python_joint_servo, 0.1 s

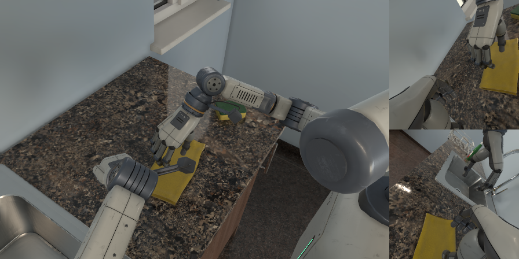R joints 48 41 -38 99 83 -81 -40, 448 -109 89, 7 1 -100, 18 98 3, 47, tips 15 16 124, 21 77 125, 4 78 125, -13 78 122, -28 80 109. L joints 90 47 -87 118 62 -63 44, 457 67 140, 7 1 -100, -84 53 -5, 47, tips 15 -16 124, 21 -78 125, 4 -78 125, -13 -78 122, -28 -80 109. Torso joints 630. Camera 159 334 731, 34 -62 -71, -84 -54 8
right.servo_j([0.833, 0.714, -0.660, 1.732, 1.447, -1.416, -0.697])
right.gripper.move(0.047)
right.move_thumb(0.015, 0.016, 0.124)
right.move_index(0.021, 0.077, 0.125)
right.move_middle(0.004, 0.078, 0.125)
right.move_ring(-0.013, 0.078, 0.122)
right.move_little(-0.028, 0.080, 0.109)
left.servo_j([1.563, 0.828, -1.523, 2.055, 1.087, -1.101, 0.760])
left.gripper.move(0.047)
left.move_thumb(0.015, -0.016, 0.124)
left.move_index(0.021, -0.078, 0.125)
left.move_middle(0.004, -0.078, 0.125)
left.move_ring(-0.013, -0.078, 0.122)
left.move_little(-0.028, -0.080, 0.109)
torso.move(0.630)

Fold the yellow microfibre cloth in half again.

right.servo_j([0.921, 0.549, -0.757, 1.576, 1.481, -1.510, -0.865])
right.move_middle(0.004, 0.077, 0.125)
right.move_ring(-0.013, 0.077, 0.122)
right.move_little(-0.028, 0.081, 0.109)
left.servo_j([1.595, 0.945, -1.476, 1.936, 1.377, -1.053, 0.368])
left.gripper.move(0.046)
left.move_thumb(0.015, -0.017, 0.124)
left.move_index(0.021, -0.077, 0.125)
left.move_middle(0.004, -0.077, 0.125)
